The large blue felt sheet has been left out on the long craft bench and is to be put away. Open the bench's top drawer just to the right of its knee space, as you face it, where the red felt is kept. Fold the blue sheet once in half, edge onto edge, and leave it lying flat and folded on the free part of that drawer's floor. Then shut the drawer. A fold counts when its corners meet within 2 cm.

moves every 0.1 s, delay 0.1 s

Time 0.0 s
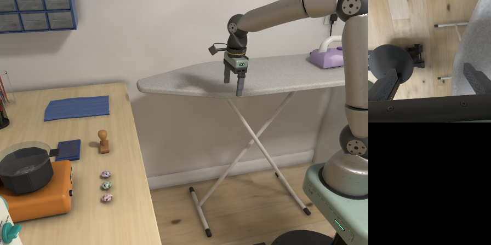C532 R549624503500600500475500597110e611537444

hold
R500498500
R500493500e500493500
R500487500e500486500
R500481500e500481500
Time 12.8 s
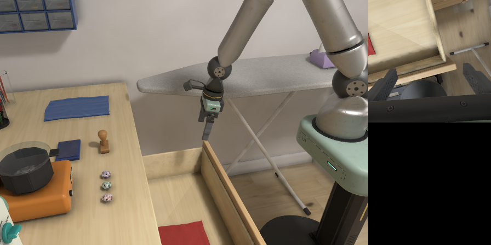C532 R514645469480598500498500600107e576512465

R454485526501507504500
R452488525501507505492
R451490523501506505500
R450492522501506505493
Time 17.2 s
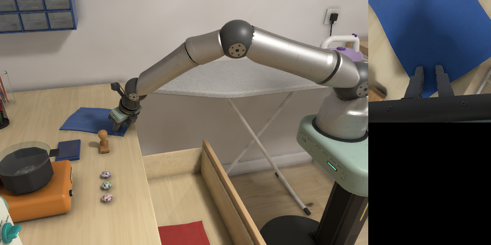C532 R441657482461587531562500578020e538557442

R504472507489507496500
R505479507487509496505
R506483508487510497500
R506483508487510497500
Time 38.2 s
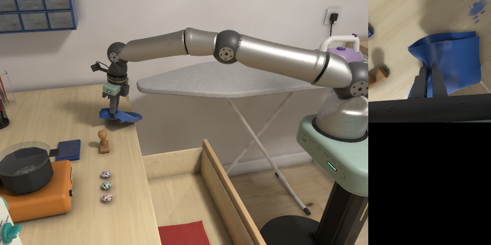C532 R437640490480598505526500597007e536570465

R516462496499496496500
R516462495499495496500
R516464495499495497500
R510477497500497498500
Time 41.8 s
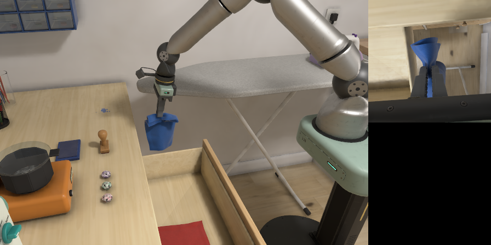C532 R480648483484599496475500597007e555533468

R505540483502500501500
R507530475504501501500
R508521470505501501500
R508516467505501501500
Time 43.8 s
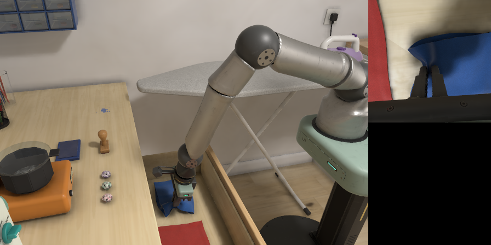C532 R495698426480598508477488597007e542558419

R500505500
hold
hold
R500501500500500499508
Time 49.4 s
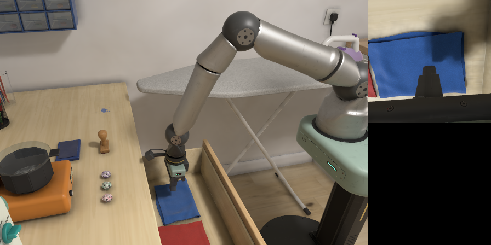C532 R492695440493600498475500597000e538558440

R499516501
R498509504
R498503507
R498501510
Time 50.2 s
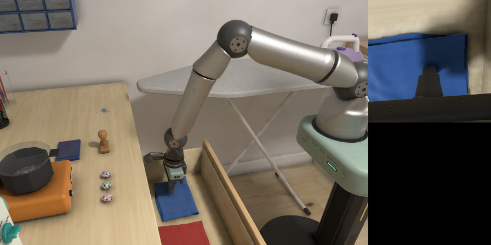C532 R491695444492600498475500597000e539554445

R516454496501500499500
R519455495500500498500
R519455495500500498500
R519456495501500498500
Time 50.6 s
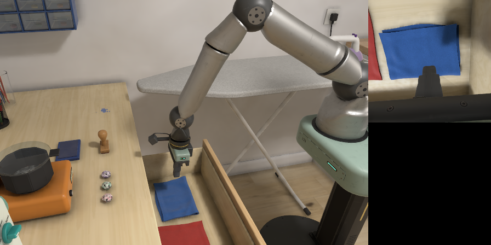C532 R497677442493600498475500597000e547540443

R518459495501500498500
R512475497
R504492499
hold
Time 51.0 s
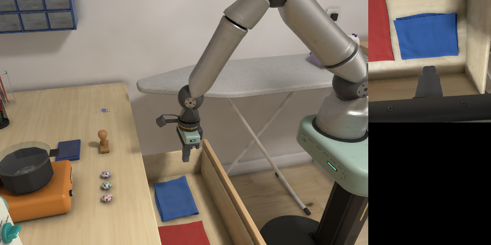C532 R504660441494600499475500597000e557526440

hold
R522499500500500500510
R544498501500500500514
R553497501
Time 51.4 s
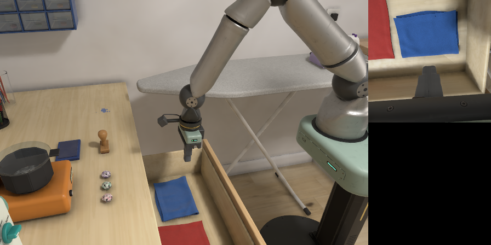C532 R511660441495600499475500597014e561522441

R552499500500500500495
R551503499
R549509497499500501492
R540522496498500505500
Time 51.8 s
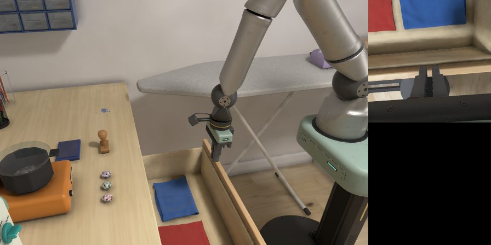C532 R533660441494600499475499597000e568516442

R528534496498500508500
R511543496497500510500
R497545496497500513500e456549526
R483535496496500515500e465545525
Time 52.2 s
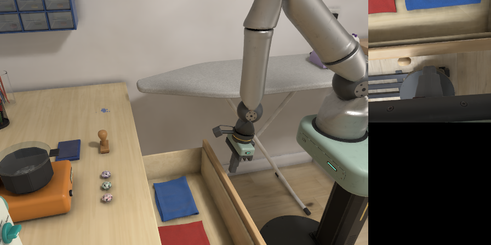C532 R543676439481598495475500597000e553531450

R474522494496500517500e475537520
R468513492495500518500e481531515
R464510491495500518500e484529512
R462509491496500518500e485530511
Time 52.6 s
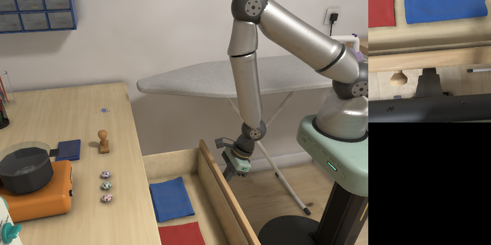C532 R533685436460591490476500597000e545543456

R460508491496500518500e486530509
R457506490496499518500
R456505489496500517500
R455504489495500517500
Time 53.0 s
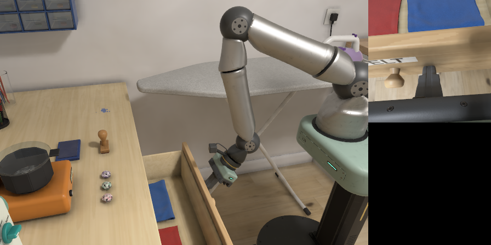C532 R514688431435574484475499597000e538559459

R455504488495500518500
R455504489496500518500
R455504488496500517500
R453503488497500513500e495527500
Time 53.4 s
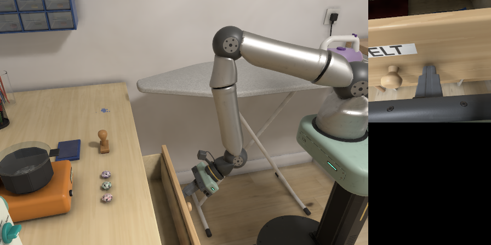C532 R494690426418553479476500597000e534573459

R451502487498499509500e496521496
R449502488498500507500
R451502487498500506500
R463501491499500504500
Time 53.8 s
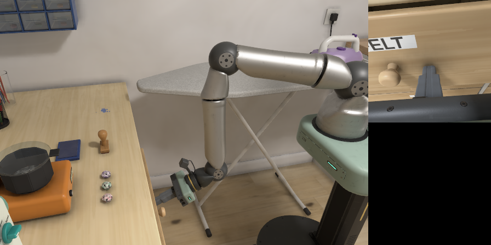C532 R472691421411540478476500597000e532582456

R476500494
R483500496
R485500496
R491500498
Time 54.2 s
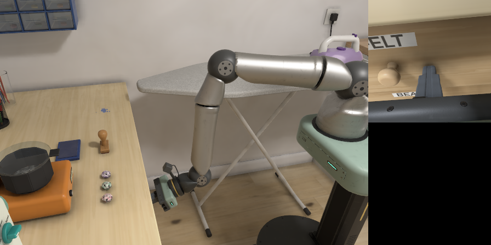C532 R461691418410537477475500597000e532584454

R497500499
hold
hold
R518497504
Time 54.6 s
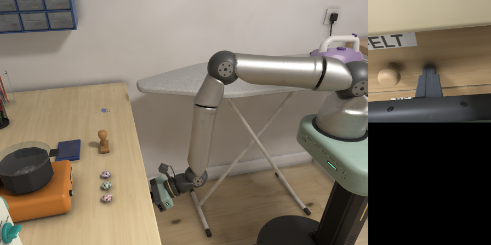C532 R460691418410538477475500597000e532584454

R537493509500500500520
R544491511
R542490509500500499540e503487511
R542487507500500499540e504484511
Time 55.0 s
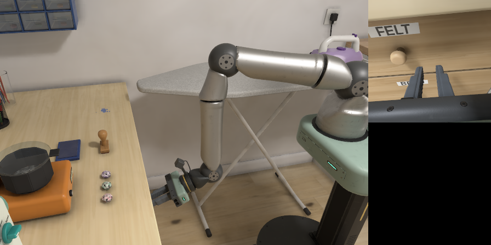C532 R477688422410538477475500597045e533578458

R542484506500500499540e504483508
R541484505501500498540e504482505
R538485505501500498524e504485505
R523491503
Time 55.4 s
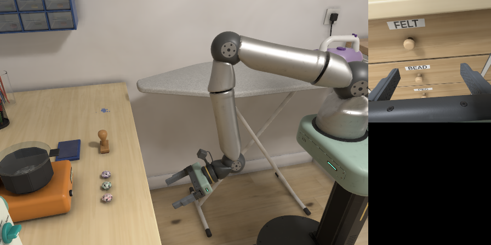C532 R495681424411541478476500597110e535570460

R507497501
hold
R500500500
hold
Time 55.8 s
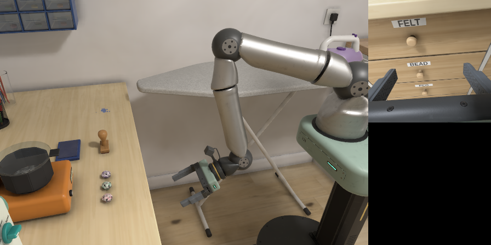C532 R497680424411541478476500597110e535570461

hold
hold
hold
hold
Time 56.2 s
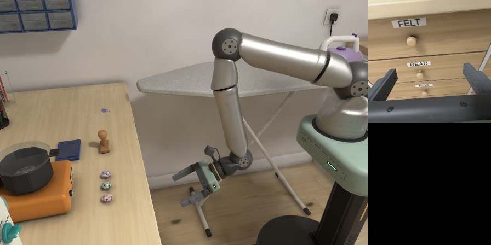C532 R497680424411541478476500597110e535570461

hold
hold
hold
hold
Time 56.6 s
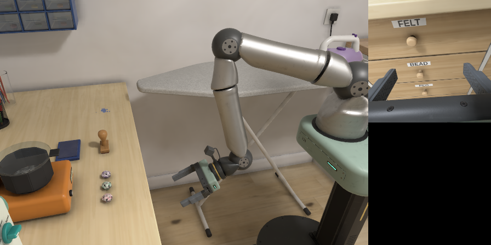C532 R497680424411541478476500597110e535570461

done
